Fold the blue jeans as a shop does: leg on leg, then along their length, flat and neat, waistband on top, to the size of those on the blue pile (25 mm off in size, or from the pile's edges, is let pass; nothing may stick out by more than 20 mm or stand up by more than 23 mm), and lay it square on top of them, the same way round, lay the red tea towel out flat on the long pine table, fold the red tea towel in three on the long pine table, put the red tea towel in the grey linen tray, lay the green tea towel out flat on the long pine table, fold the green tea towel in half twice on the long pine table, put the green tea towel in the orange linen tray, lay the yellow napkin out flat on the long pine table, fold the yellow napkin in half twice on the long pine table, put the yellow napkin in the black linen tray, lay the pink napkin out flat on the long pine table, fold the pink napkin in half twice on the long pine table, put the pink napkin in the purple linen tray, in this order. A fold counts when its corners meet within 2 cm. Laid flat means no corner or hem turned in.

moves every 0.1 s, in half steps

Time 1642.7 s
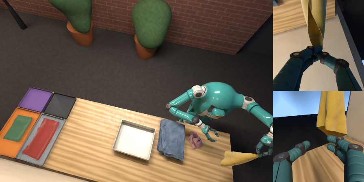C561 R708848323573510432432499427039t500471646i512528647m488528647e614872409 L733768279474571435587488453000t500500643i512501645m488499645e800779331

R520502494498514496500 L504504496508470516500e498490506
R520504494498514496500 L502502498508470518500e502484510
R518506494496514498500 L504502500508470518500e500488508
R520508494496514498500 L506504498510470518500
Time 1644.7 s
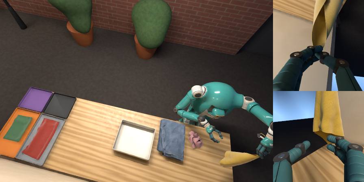C561 R716850320557503418418500443039t500471646i512528647m488528647e643895411 L735770278485574435599517496000t500500643i512502645m488499645e798776332

hold
hold
hold
hold
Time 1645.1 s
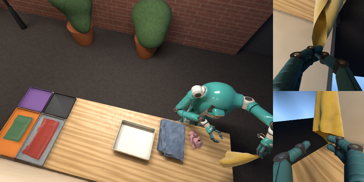C561 R716850320557503418418500443039t500471646i512528647m488528647e643895411 L735770278485574435599517496000t500500643i512502645m488499645e798776332

hold
hold
hold
hold
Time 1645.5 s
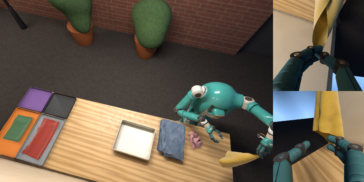C561 R716850320557503418418500443039t500471646i512528647m488528647e643895411 L735770278485574435599517496000t500500643i512502645m488499645e798776332

hold
hold
hold
hold
